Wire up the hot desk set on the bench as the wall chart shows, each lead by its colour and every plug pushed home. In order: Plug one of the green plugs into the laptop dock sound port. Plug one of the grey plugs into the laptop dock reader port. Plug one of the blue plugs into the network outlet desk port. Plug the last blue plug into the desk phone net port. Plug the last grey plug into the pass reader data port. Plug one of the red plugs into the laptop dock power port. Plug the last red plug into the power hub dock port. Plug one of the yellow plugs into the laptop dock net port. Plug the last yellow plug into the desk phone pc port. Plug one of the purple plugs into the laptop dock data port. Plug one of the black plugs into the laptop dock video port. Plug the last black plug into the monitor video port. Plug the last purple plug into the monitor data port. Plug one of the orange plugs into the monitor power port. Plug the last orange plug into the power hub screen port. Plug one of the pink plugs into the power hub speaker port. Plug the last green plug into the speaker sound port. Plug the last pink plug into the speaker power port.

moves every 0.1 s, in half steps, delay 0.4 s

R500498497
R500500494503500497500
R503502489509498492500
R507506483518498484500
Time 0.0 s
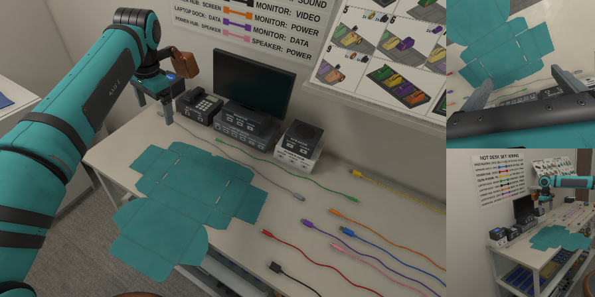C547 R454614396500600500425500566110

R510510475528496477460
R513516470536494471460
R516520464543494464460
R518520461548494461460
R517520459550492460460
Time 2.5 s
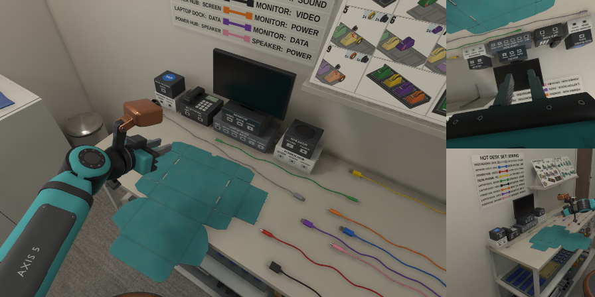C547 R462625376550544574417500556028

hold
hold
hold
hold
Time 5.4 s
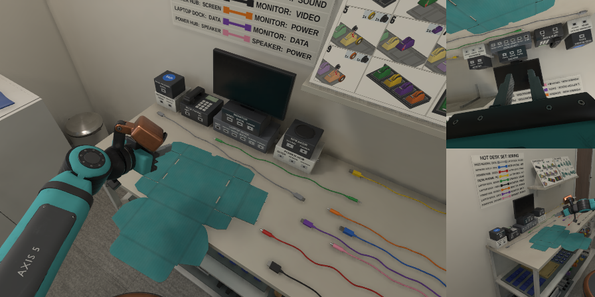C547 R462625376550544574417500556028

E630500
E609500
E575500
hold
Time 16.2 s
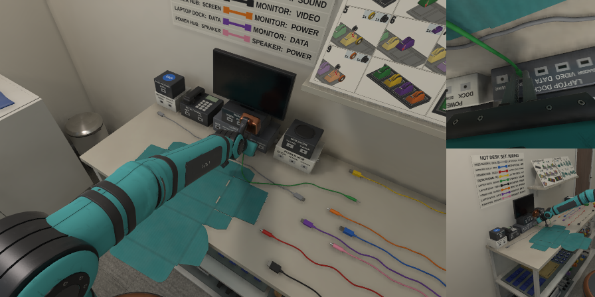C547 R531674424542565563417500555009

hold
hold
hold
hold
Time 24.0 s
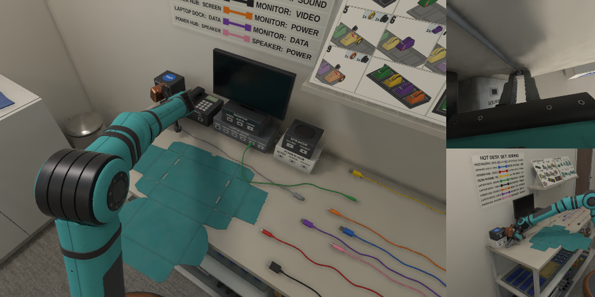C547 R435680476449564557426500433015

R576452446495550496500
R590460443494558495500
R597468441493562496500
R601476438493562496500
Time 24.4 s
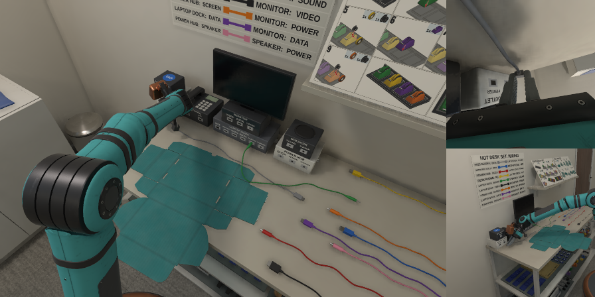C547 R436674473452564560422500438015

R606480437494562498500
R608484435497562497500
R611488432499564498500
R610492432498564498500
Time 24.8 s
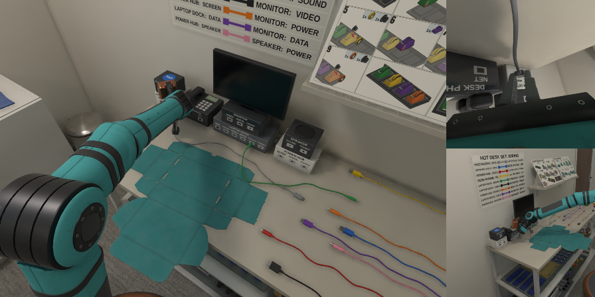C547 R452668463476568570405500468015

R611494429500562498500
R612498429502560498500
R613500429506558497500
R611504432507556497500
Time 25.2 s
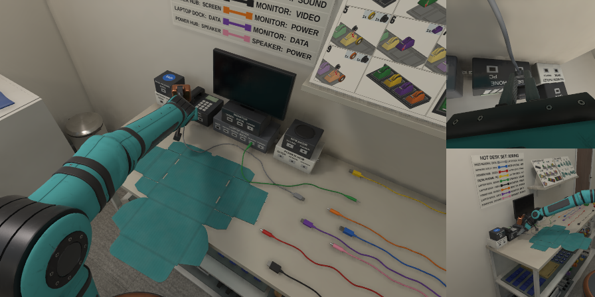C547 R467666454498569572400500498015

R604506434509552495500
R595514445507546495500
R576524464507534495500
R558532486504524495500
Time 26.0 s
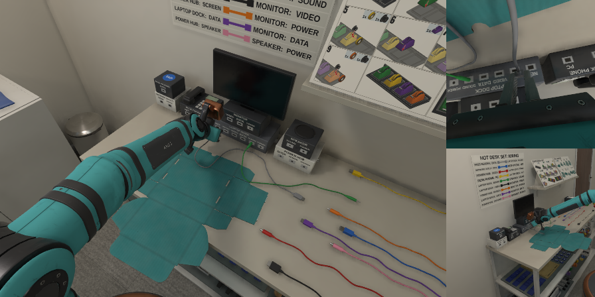C547 R499669435539565565414500552015

hold
hold
hold
R502498499
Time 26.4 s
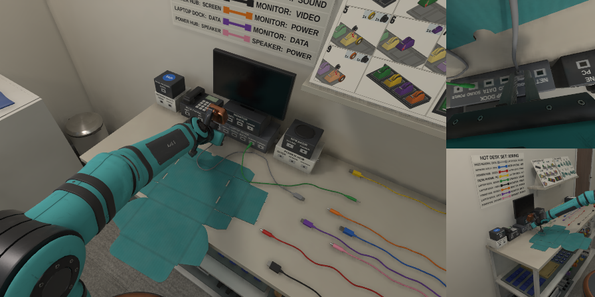C547 R503674436543564564416500555015

R504498502498500501500
R507498507
R507498510
R508498512
R507498510
R508498509
R509498511
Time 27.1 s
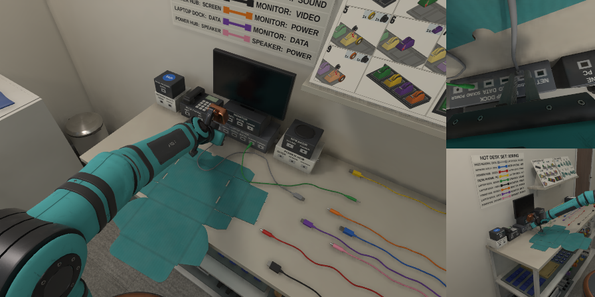C547 R503674437542564564416500555015

R510498512
R510498512
R510498512
R509498511
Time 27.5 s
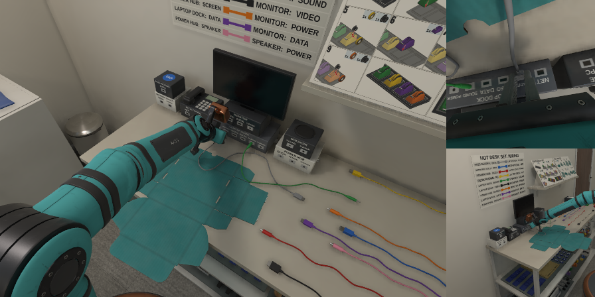C547 R504674439542565564416500555015

R509500511
R512500514
R499498498500500500500
R499498498502500499500
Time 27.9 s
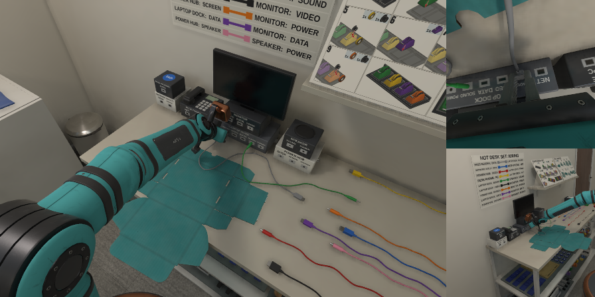C547 R505674440542565563416500555015

hold
hold
R502498499
hold
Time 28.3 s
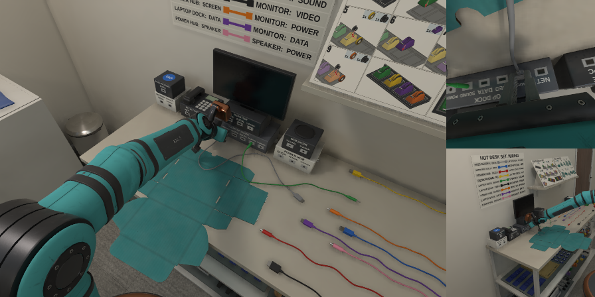C547 R505674440542566563417501555015

R502500499501500502514
R502500499503500501508
hold
hold
R498492497
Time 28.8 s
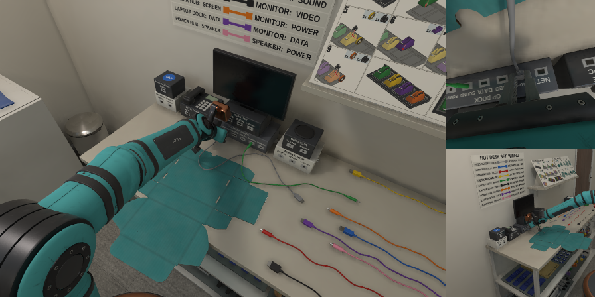C547 R505674440542565563416501555015

R494478487
R492460477
R499448458498496501500
R516446444495490503500
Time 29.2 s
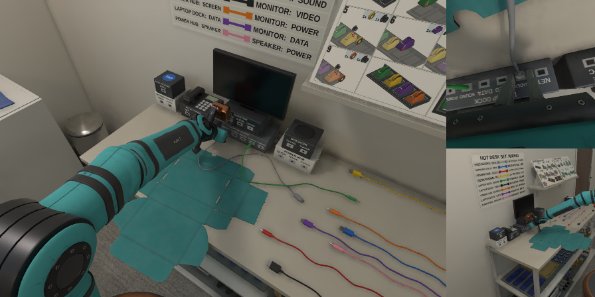C547 R506674441542564564416500555023

R537460435493484504500
R553472431492480505500
R564486428491478505500
R572488425491476505500
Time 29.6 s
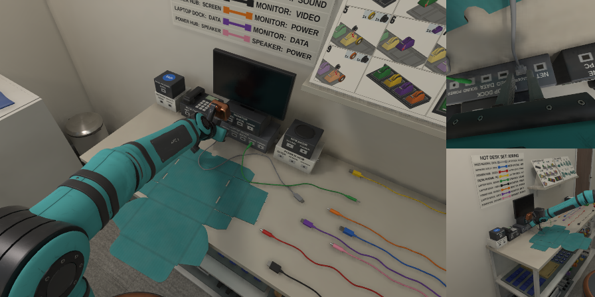C547 R505670438542564564416500555023

R576490421493472504503
R584490417495470503500
R588490411495466502500
R598490404496462500500
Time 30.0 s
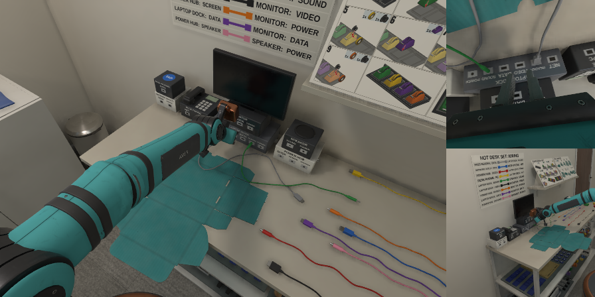C547 R512665427534568565412500547023

R607492394496456499500
R617494386498452501500
R622494381500450500500
R622496379502450500500
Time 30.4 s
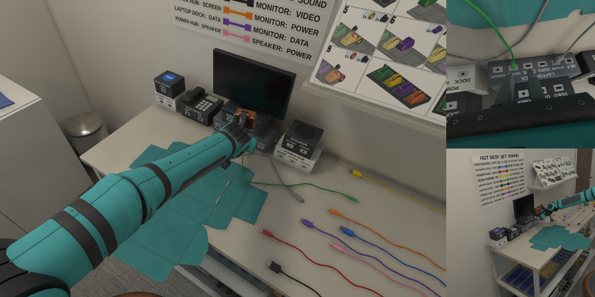C547 R525664414522571566405499532026

R621498378504448500500
R619500375504448500500
R622504375504448500500
R624504374504448503500
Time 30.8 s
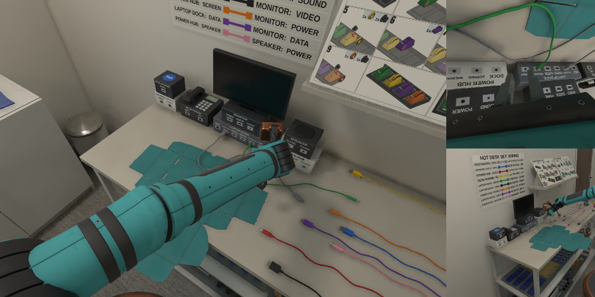C547 R543663397505573569400499508026

R624504375504448503500
R626504374503446503500
R623506374505446504500
R621510372505446504500
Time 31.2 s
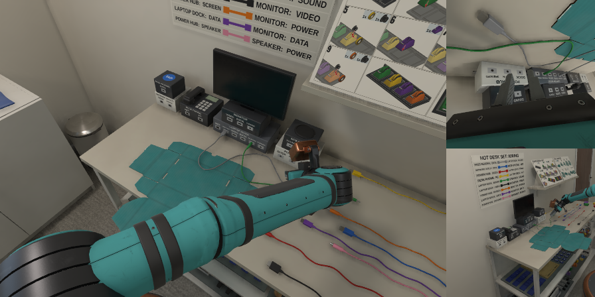C547 R565663375483570569403500476026

R620512372504448505500
R612516377502450504500
R604516388502454504500
R587518408500460506500
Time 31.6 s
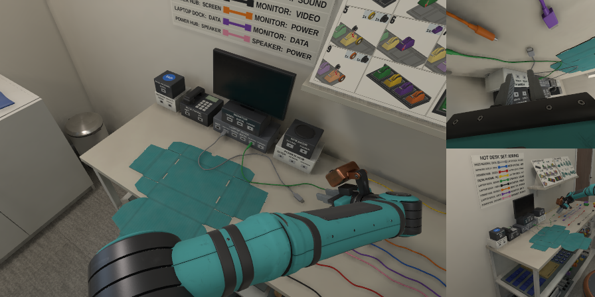C547 R583663358465568564412500452026

R568516427500468506500
R546512452498478504500
hold
hold
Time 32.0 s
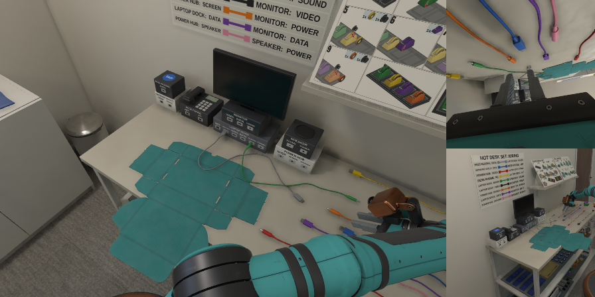C547 R601665338447565554429501430026

hold
R497498500
hold
hold
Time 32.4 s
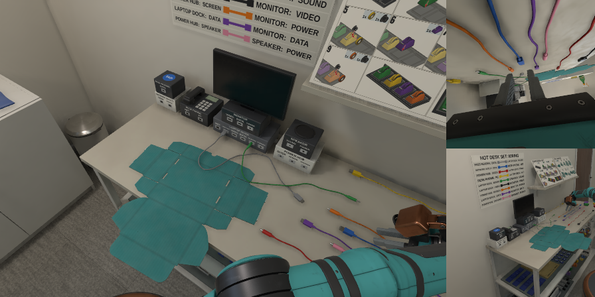C547 R611667328438563546439499420026

hold
R496498501
R494498502
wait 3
R497498502
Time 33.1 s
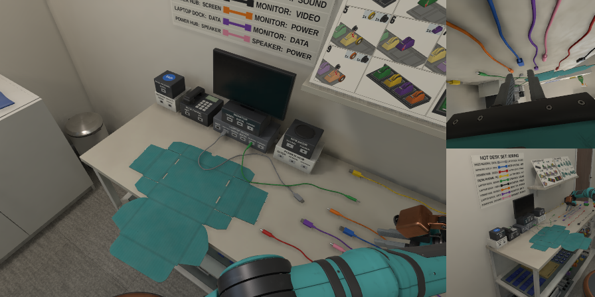C547 R611668328438564546440499420026

R482508513502498499500
R465520526502494499500
R444534539502492499500
R436544547500490500500
R443546541
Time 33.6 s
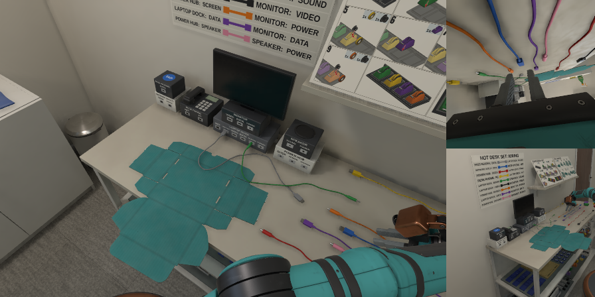C547 R611668329438564546440499420026

R457542530
R475530517
R484520508
hold
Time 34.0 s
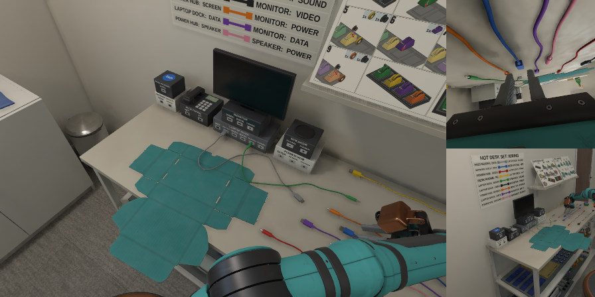C547 R602675336436563543444499417026

R496504501
hold
hold
hold
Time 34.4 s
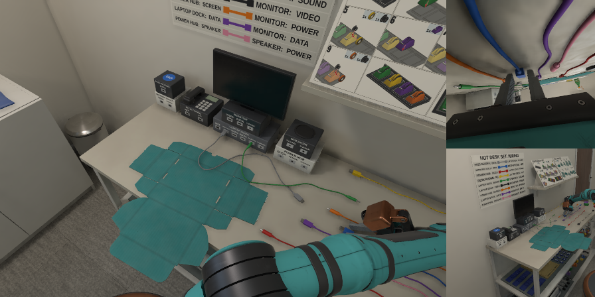C547 R599679338436563543444499417026

R497496499499500498474
hold
hold
hold
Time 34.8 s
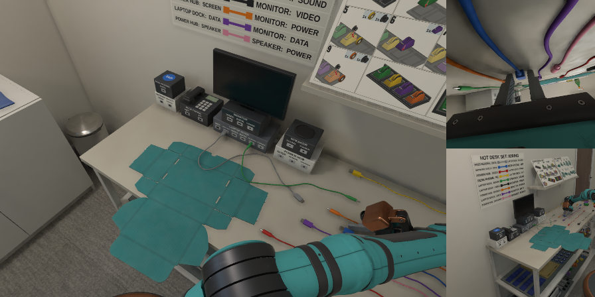C547 R599680338436563543444499417026

R498494501
R493478504
R485460510502502499500
R458450531501506497500
R426450555499514498500
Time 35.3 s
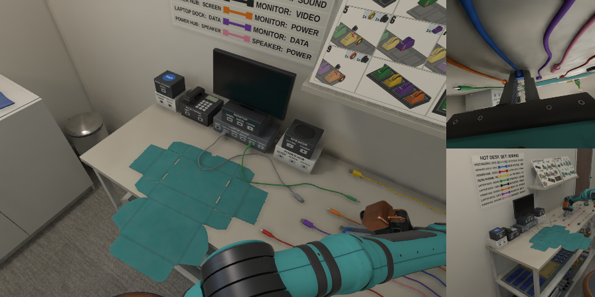C547 R599680338436564542444499417014

R395454580498520497500
R375456597498524497500
R365456603499528496500
R360452606497528497500
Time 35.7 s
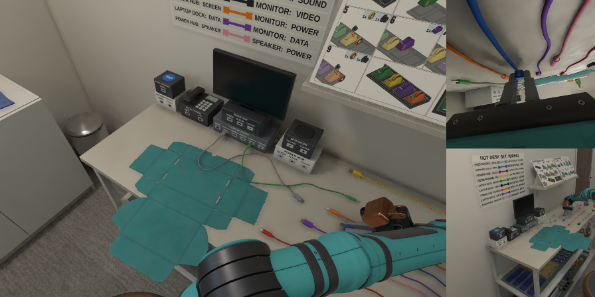C547 R597675339437564543443500418014

R361448605497530497500
R361442604497528497500
R364434602499530496500
R367426601498528496500
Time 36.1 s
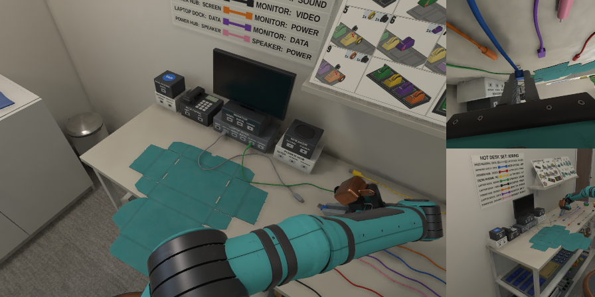C547 R576668355444566550433499426014

R370418597498530496500
R371414596498530499500
R372410591498530499500
R373406587498528499500
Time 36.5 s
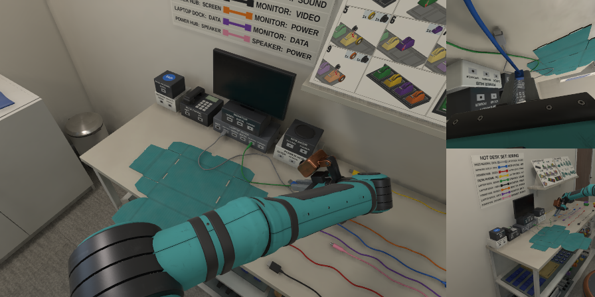C547 R557660370452568556423499436014

R374402581499528497500
R369398575499528497500
R365398567501528498500
R361400561501528498500
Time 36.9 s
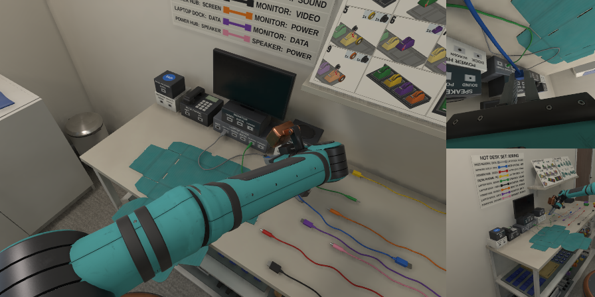C547 R537648385463569562414499449014

R356404553500528500500
R353412546500528500500
R346420538502528501500
R340430532502528501500
